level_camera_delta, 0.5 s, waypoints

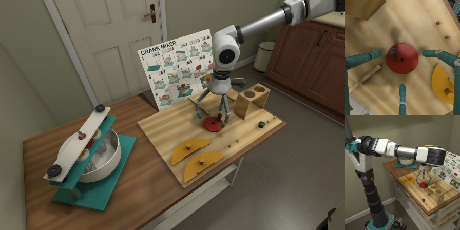R 152 553 549, 0 100 0, -59 0 -81, 101, tips 0 -58 199, 49 28 199, -49 29 200. Base. Camera 616, -3 70 72, 100 5 0

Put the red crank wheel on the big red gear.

R499542500500500500484t500510500i491495500m509495500 B500500500
